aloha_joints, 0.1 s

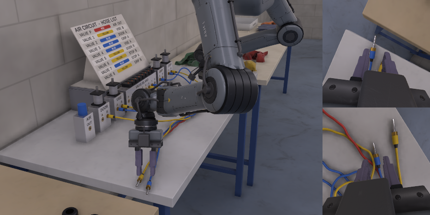R joints -36 19 0 114 13 -88 113, 191 -403 56, -15 -31 -94, -90 44 0, 30. L joints -31 34 -28 117 35 -90 113, 175 324 56, -11 32 -94, 95 30 -1, 29. Torso joints 654. Base. Camera -253 1106 625, 40 -83 -38, -91 -42 -3
[-0.544, 0.595, -0.496, 2.039, 0.610, -1.575, 1.977, 0.31, -0.630, 0.340, 0.003, 1.986, 0.234, -1.535, 1.965, 0.31, 0.654, 0.000, 0.000, 0.000]

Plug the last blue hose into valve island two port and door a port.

[-0.527, 0.584, -0.533, 1.996, 0.616, -1.542, 2.006, 0.31, -0.629, 0.235, 0.085, 1.954, 0.185, -1.464, 1.859, 0.25, 0.653, 0.000, 0.000, 0.000]
